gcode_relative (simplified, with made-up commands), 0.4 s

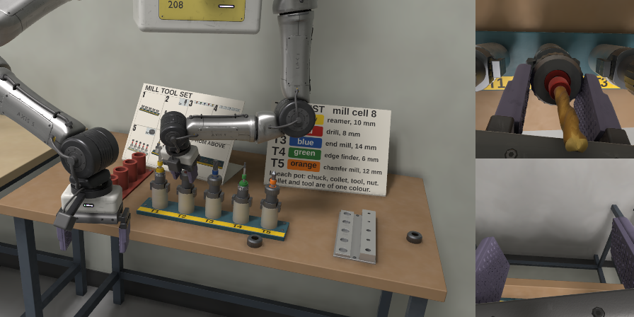R 481 -270 240, 1 0 -100, -25 -97 0, 94. L -8 -16 138, -31 25 -92, 63 78 0, 42. Base. Camera 1295 -259 736, -89 27 -38, 27 96 6

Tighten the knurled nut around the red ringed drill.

T2 G91 G1 X-0.8 Y-0.6 Z-0.1 A0.1 B0.0 C-7.0 S32.3
